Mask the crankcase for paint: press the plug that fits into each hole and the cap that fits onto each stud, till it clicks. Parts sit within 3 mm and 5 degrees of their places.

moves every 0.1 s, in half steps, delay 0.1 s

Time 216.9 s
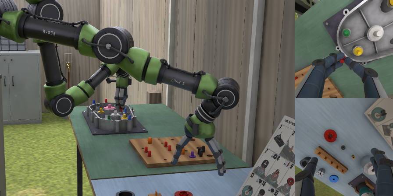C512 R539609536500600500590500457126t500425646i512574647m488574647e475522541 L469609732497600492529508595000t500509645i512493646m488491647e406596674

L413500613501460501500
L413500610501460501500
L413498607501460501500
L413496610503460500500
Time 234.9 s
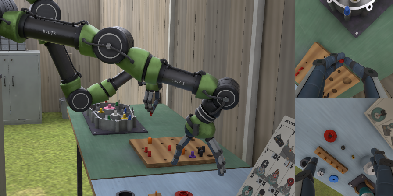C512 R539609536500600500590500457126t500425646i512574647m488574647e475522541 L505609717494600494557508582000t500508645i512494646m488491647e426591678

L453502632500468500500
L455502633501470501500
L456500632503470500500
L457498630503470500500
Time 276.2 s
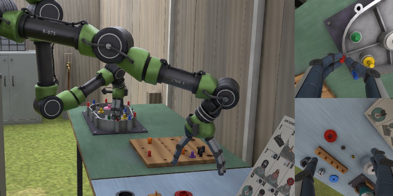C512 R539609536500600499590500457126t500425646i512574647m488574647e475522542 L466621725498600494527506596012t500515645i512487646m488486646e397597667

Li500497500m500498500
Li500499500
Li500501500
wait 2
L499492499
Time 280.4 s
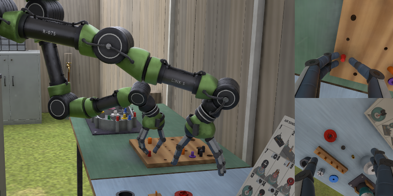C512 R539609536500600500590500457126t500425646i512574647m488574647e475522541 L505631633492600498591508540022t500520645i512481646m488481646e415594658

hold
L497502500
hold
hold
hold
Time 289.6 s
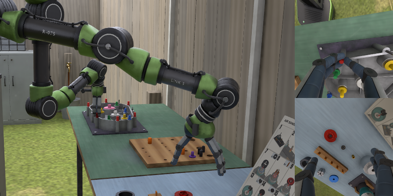C512 R539609536500600500590500457126t500425646i512574647m488574647e475522542 L440622739500600494495506600000t500507645i512494646m488491646e391597661

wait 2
L497506500
L499502499
L499500499
L499496499
L497494500
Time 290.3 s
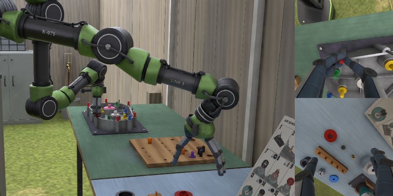C512 R539609536500600500590500457126t500425646i512574647m488574647e475522542 L440622739500600494495506600000t500507645i512495646m488491647e391597661

L497492500
Lt500496498m500504498
Li500502499
hold
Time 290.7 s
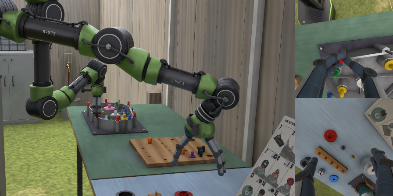C512 R539609536500600499590500457126t500425646i512574647m488574647e475522542 L440621739499600494495506600000t500507645i512494646m488491647e392597662

Li500503499
Lt500495498m500505498
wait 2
Lt500497499i500501499m500504498
Lt500504500i500495500m500499499
Lt500510500i500489500m500493499
Lt500512501i500487501m500491500
Lt500510501i500487501m500491500
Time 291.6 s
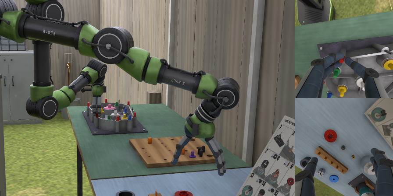C512 R539609536500600499590500457126t500425646i512574647m488574647e475522541 L440621739499600494495506600007t500512645i512489646m488487646e392597662

hold
Li500497500m500498500
Li500501500
hold
Li500501500
hold
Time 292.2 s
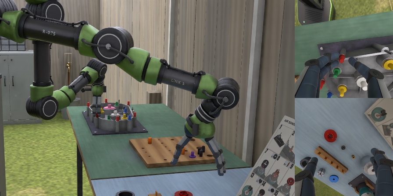C512 R539609536500600499590500457126t500425646i512574647m488574647e475522541 L440621739499600494495506600022t500520646i512481647m488480647e392597662

hold
L497494500
L497488500
L499478501
L500472500
L503464494
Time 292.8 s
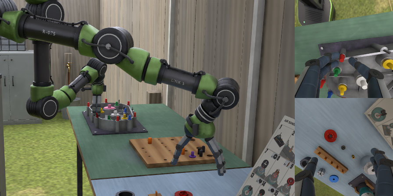C512 R539609536500600499590500457126t500425646i512574647m488574647e475522541 L440619739499600494495506600022t500520646i512481647m488480647e392597662

L509462487500504500500
L522466474500510500500
L536476459499516501500
L551484443497520500500
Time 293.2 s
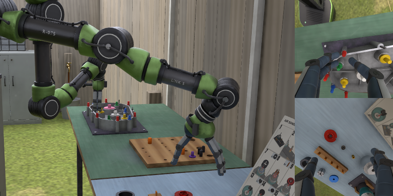C512 R539609536500600499590500457126t500425646i512574647m488574647e475522542 L441614737499600494497506600022t500520646i512481647m488480647e393597664

L563488433497524500500
L574490421499528499500
L584490414499532499500t500503500i500498500m500498500
L590494407499534499500
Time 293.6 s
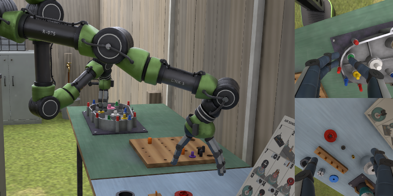C512 R539609536500600499590500457126t500425646i512574647m488574647e475522542 L451612727498600494510506599022t500520646i512481647m488481647e393597664

L595496402497536500500i500498500
L599498401497538500500
L602496398499538499500
L602498401499538499500
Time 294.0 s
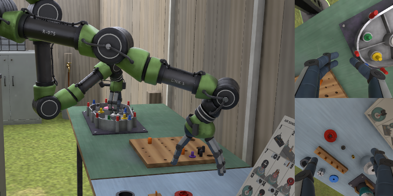C512 R539609536500600499590500457126t500425646i512574647m488574647e475522542 L466611712496600494529507595027t500523646i512479647m488479647e396597666

L599502404499536499500
L598506405496536499500
L596508404496536499500
L595512405496536499500
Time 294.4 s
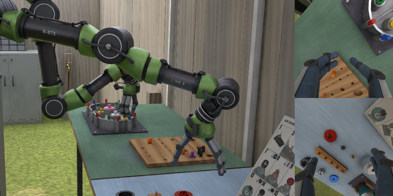C512 R539609536500600499590500457126t500425646i512574647m488574647e475522542 L483611696495600495548507587027t500523646i512479647m488479647e403597668

L588516410499534499500
L578524420499530499500
L566530433499526499500
L551540449499520499500
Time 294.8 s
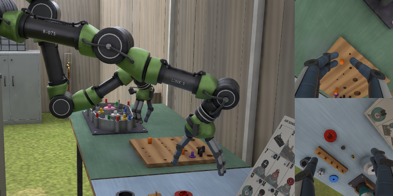C512 R539609536500600499590500457126t500425646i512574647m488574647e475522542 L498614681493600495564508576027t500523646i512479647m488479647e413595667

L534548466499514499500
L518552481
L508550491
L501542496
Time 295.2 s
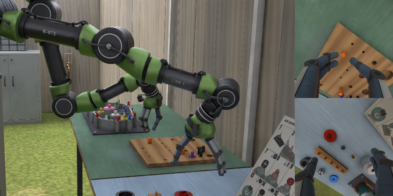C512 R539609536500600499590500457126t500425646i512574647m488574647e475522541 L505621675493600495571508570027t500523646i512479647m488479647e415595666

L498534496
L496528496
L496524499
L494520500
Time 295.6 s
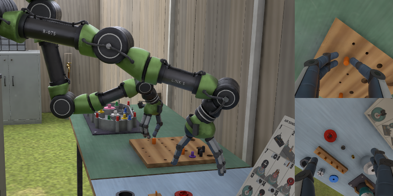C512 R539609536500600499590500457126t500425646i512574647m488574647e475522541 L505628674493600495571508570027t500523646i512479647m488479647e413595666

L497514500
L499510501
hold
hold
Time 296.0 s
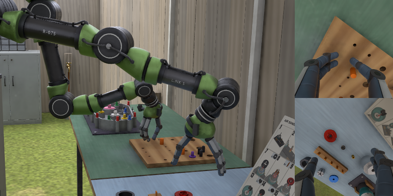C512 R539609536500600499590500457126t500425646i512574647m488574647e475522541 L505631674493600495571508570027t500523646i512479647m488479647e412595666

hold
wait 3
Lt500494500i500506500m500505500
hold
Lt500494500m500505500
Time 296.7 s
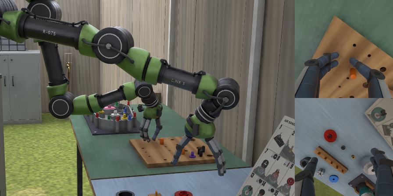C512 R539609536500600500590500457126t500425646i512574647m488574647e475522541 L505631674493600495571508570023t500521646i512481647m488480647e412595666

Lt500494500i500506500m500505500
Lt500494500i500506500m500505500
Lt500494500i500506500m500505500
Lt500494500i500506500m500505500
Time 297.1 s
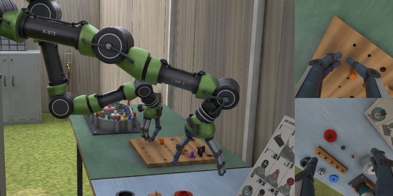C512 R539609536500600499590500457126t500425646i512574647m488574647e475522541 L505631674493600495571508570010t500513646i512488647m488486647e412595666

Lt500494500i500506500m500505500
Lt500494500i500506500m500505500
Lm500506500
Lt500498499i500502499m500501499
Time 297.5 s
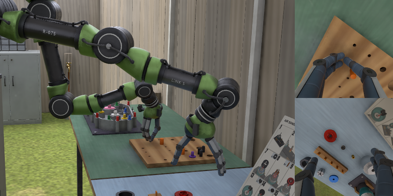C512 R539609536500600499590500457126t500425646i512574647m488574647e475522541 L505631674493600495571508570000t500507646i512494647m488491647e412595666

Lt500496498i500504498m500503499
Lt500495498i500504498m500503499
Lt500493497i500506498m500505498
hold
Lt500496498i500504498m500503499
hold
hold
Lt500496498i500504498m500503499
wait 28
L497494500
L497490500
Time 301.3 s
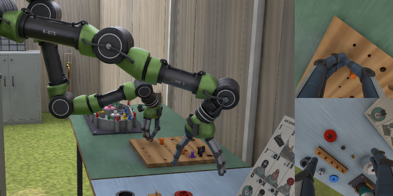C512 R539609536500600499590500457126t500425646i512574647m488574647e475522541 L505631674493600495571508570000t500504645i512496646m488495646e412595666

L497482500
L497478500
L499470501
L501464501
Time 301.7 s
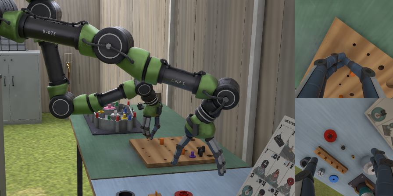C512 R539609536500600500590500457126t500425646i512574647m488574647e475522541 L505628674493600495571508570000t500504645i512496646m488495646e413595666

L511462500
L524464495
L535474492t500502499i500499499m500498499
L544484492t500513501i500488501m500488501
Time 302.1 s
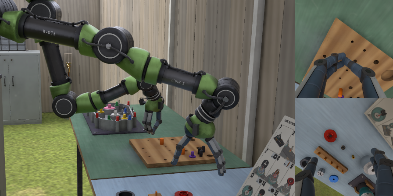C512 R539609536500600499590500457126t500425646i512574647m488574647e475522541 L507623674493600495571508570000t500504645i512496646m488495646e416595666

L544494492500498500500t500519500i500484500m500484500
L542498493t500519501i500482501m500483501
L534500493
L525502496
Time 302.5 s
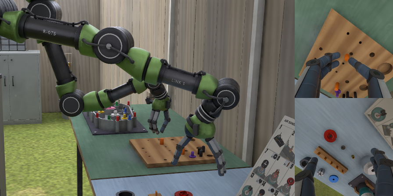C512 R539609536500600499590500457126t500425646i512574647m488574647e475522541 L515622672493600495571508570025t500522645i512481647m488480646e423593665

L516508498
L508512500
L503510500
L499508501
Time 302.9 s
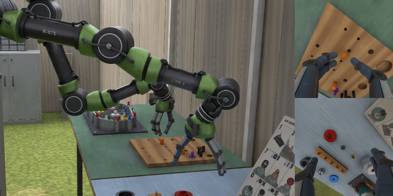C512 R539609536500600499590500457126t500425646i512574647m488574647e475522541 L518623672493600495571508570032t500525645i512476647m488476647e426592665

L496506502
L496506502
hold
hold
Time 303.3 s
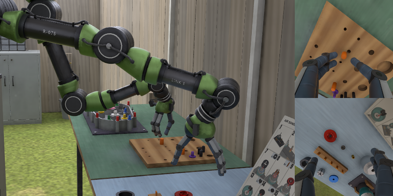C512 R539609536500600500590500457126t500425646i512574647m488574647e475522541 L518624672493600495571508570032t500525645i512476647m488476647e426592665

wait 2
L500502500
L501504501
L503512500
L501516501
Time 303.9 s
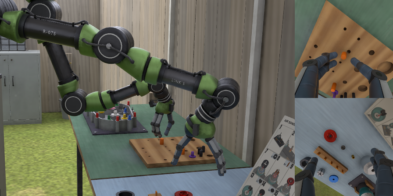C512 R539609536500600500590500457126t500425646i512574647m488574647e475522541 L518625672493600495571508570032t500525645i512476647m488476647e426592665

L500522500
L500524500
L499522501
L497518500
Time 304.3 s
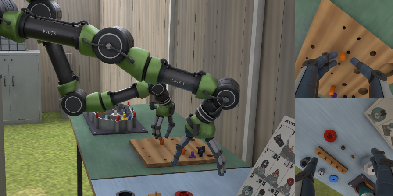C512 R539609536500600499590500457126t500425646i512574647m488574647e475522541 L518628672493600495571508570032t500525645i512476647m488476647e425592665

L497512500
L497508500
hold
hold
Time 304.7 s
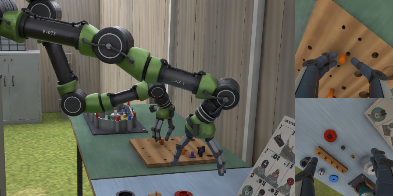C512 R539609536500600499590500457126t500425646i512574647m488574647e475522541 L518631672493600495571508570032t500525645i512476647m488476647e425592665

hold
Lt500496500i500505500m500504500
Lt500495500i500506500m500505500
Lt500495500m500505500
Lt500495500i500506500m500505500
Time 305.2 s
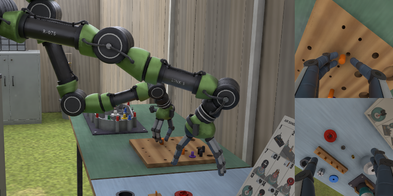C512 R539609536500600499590500457126t500425646i512574647m488574647e475522541 L518631672493600495571508570027t500523645i512479647m488478647e425592665

Lt500495500i500506500m500505500
Lt500495500i500506500m500505500
Lt500495500i500506500m500505500
Lt500495500i500506500m500505500
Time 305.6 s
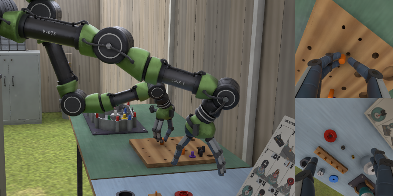C512 R539609536500600500590500457126t500425646i512574647m488574647e475522541 L518631672493600495571508570015t500517645i512486647m488484647e425592665

Lt500495500i500506500m500505500
Lt500497500i500506500m500506500
Lt500498499i500503499m500502499
Lt500495497i500504497m500504497
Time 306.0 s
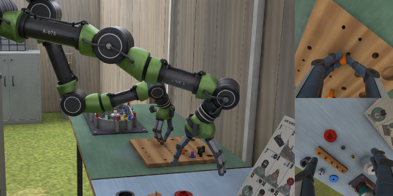C512 R539609536500600500590500457126t500425646i512574647m488574647e475522541 L518631672493600495571508570007t500513646i512490648m488488647e425592665

Lt500494497i500504497
Lt500493498i500505498m500505499
Lm500505499
hold
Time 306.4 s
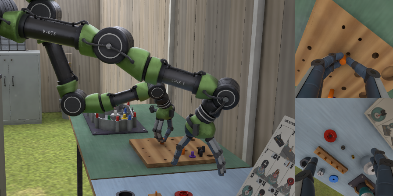C512 R539609536500600499590500457126t500425646i512574647m488574647e475522541 L518631672493600495571508570006t500513645i512491647m488488646e425592665

hold
hold
L499494501
L499486501
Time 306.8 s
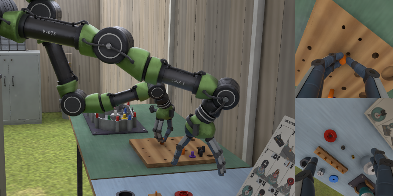C512 R539609536500600500590500457126t500425646i512574647m488574647e475522541 L518631672493600495571508570006t500512646i512491647m488488647e425592665

L499478501
L499472501
L499464501
L499456501
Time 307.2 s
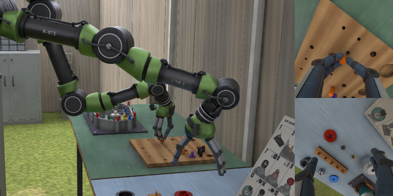C512 R539609536500600499590500457126t500425646i512574647m488574647e475522541 L518628672493600495571508570006t500512646i512491647m488488647e425592665

L496444507500498500500
L493438516
L484434534500494500500
L476440555500490500500
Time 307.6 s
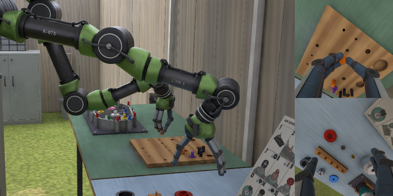C512 R539609536500600500590500457126t500425646i512574647m488574647e475522541 L518619674494600495570508571006t500512646i512491647m488488647e427591665

L466448577500484500500
L458458595500482500500
L451470610500480500500
L447478620501478501500
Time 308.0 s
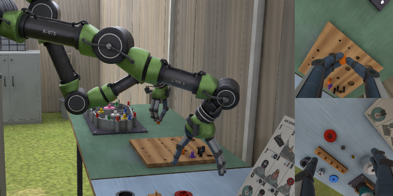C512 R539609536500600500590500457126t500425646i512574647m488574647e475522541 L513611686495600494564508576006t500512646i512491647m488488647e427591668

L445484626501478501500
L446488628501478501500
L446492625500478500500
L446494625501476501500
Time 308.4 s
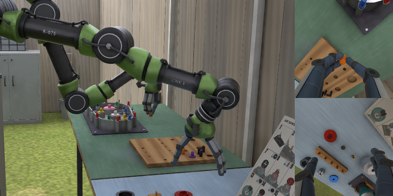C512 R539609536500600500590500457126t500425646i512574647m488574647e475522541 L504609707495600493554508584006t500512646i512491647m488488647e424592674

L447494626501476501500
L449494625501476501500
L450496623500478500500
L449498622501478499500
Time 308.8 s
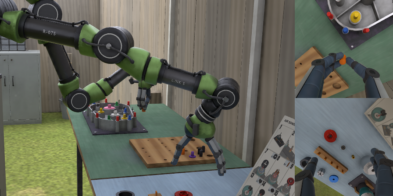C512 R539609536500600500590500457126t500425646i512574647m488574647e475522541 L496608727495600492542509590006t500512646i512491647m488488647e423592680

L449498622503478500500
L450498620503476500500
L451496622501476501500
L452498625501476501500
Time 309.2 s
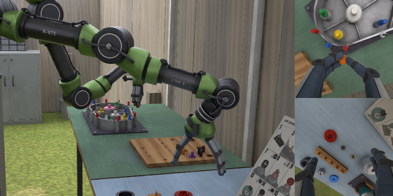C512 R539609536500600499590500457126t500425646i512574647m488574647e475522541 L488608747497600492530508595006t500512646i512491647m488488647e423590687

L450498623501478501500
L447500620503478500500
L448500616503478500500
L451502610503478500500
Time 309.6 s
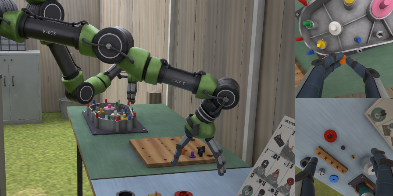C512 R539609536500600499590500457126t500425646i512574647m488574647e475522541 L481608767497600492518509598006t500512646i512491647m488488647e425587696

L456504602501480499500
L459506593501484499500
L464506582501486499500
L468506569501488501500
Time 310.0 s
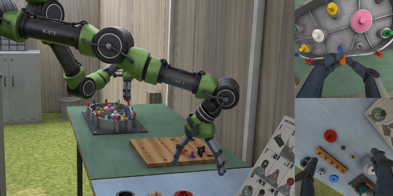C512 R539609536500600499590500457126t500425646i512574647m488574647e475522541 L474610784498600492507509599006t500512646i512491647m488488647e425583706

L475506556501490501500
L477508545501490501500
L483512533
L487516523501494499500
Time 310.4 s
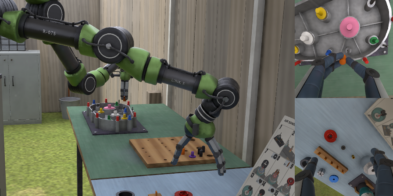C512 R539609536500600499590500457126t500425646i512574647m488574647e475522541 L470611794498600492501508600006t500512646i512491647m488488647e425579712

L491518513
L495518506
L497516500
L499512499
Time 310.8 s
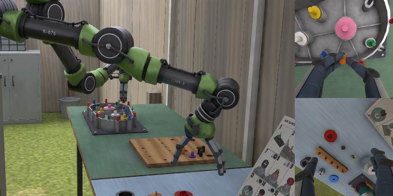C512 R539609536500600499590500457126t500425646i512574647m488574647e475522541 L469614796499600492499508600006t500512646i512491647m488488647e424579713

L499508499
Lm500506498
hold
hold
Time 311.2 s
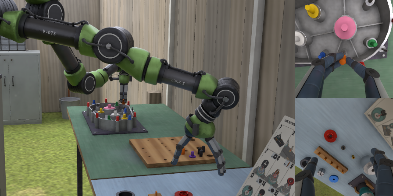C512 R539609536500600499590500457126t500425646i512574647m488574647e475522541 L469616796499600492499508600005t500512646i512491647m488488647e424579713

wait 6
L497496497
hold
hold
hold
L499498499
L499500499
L499502499
L499504499
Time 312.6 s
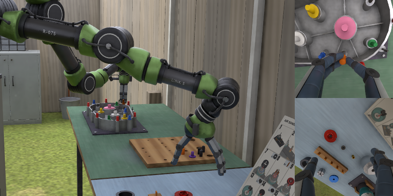C512 R539609536500600499590500457126t500425646i512574647m488574647e475522541 L469616796499600492499508600005t500512646i512491647m488488647e424579712

L499506499
L499506499
L497508497
L496508499
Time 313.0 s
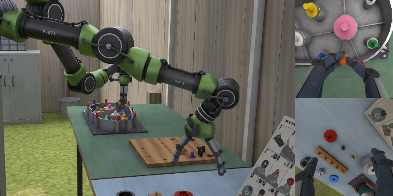C512 R539609536500600499590500457126t500425646i512574647m488574647e475522541 L469617796499600492499508600005t500512646i512491647m488488647e424579712

L497508497
L497506497
L497504497
L497502497
